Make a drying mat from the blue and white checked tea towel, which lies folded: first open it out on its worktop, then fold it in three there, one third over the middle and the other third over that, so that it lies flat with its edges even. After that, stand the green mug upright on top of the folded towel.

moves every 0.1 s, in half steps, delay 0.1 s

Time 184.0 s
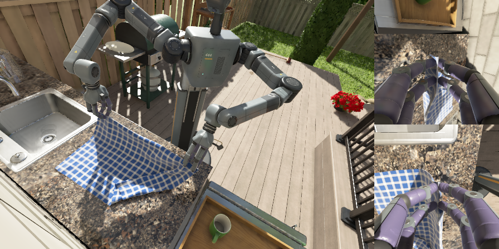C544 R405667434503600503550496586000t522494676i522512677m478511677r478493676e421557526 L527667363465574443460433437000t522509677i522490677m478492677r478512677e645605446

R476436454494500505500 L479438455472496519500
R474434450490502507500 L477438451470498520500
R473432448488502506500 L475438448472498519500
R472432445484500508500e496506497 L474436446471500517500
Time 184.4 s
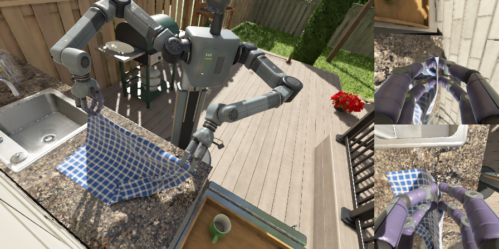C544 R400655424499600498551502586000t522494676i522512677m478511677r478493676e420556524 L523655353458557429471418451000t522509677i522490677m478492677r478512677e645604446

R470432446485500510500e496506497 L472434445468500516500
R472436449485500510500 L473442448471500517500
R484462468 L484464468483500511500
R497488490496500502500 L498488487493498504500
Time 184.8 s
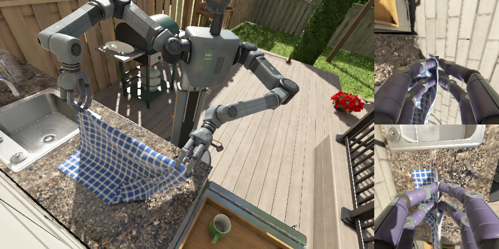C544 R393640412493599487550515585000t522494676i522512677m478511677r478493676e420557523 L516641341452536420482407469000t522509677i522490677m478492677r478512677e642607445

hold
Rt500510496 L502502504
hold
hold
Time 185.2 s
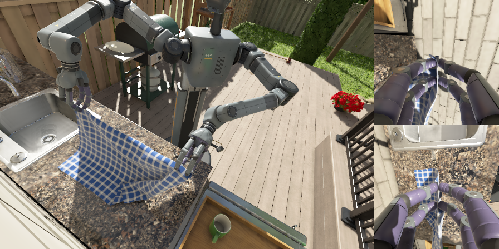C544 R394640412492599487550515585000t522494676i522512677m478511677r478493676e419557523 L516640340453535419483406470000t522509677i522490677m478492677r478512677e641609445

hold
L500502500
hold
hold
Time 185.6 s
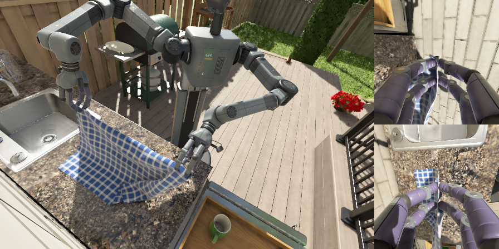C544 R394640412492599487550515585000t522494676i522513677m478511677r478493676e419557523 L516640340453535419483406470000t522509677i522490677m478492677r478512677e641609445

hold
hold
hold
hold
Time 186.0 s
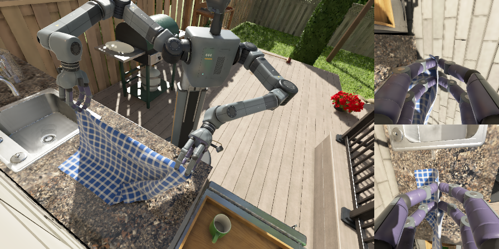C544 R394640412492599487550515585000t522494676i522513677m478511677r478493676e419557523 L516640340453535419483406470000t522509677i522490677m478492677r478512677e641609445

hold
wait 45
R488466477491500505500 L488466477498500501500e484478490
R474432455482500509500 L476434454495500503500e466462482
R469422448481500512500 L472420445495500503500e459456481
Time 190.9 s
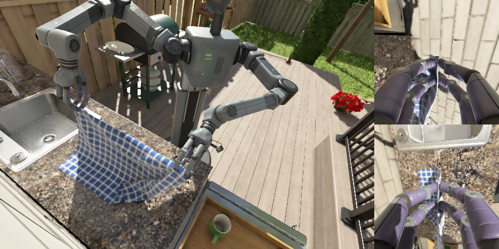C544 R391633407489597480550522584000t522494676i522513677m478511677r478492676e419557523 L514633335452532418484405472000t522509677i522490677m478492677r478512677e637605443

R471426448481500512500 L472426445495500503500e455462483
R472428449481500512500 L472426445495500503500e453462484
R473432451481500512500 L475434448496500505500
R475440452480500510500 L476440449496500505500
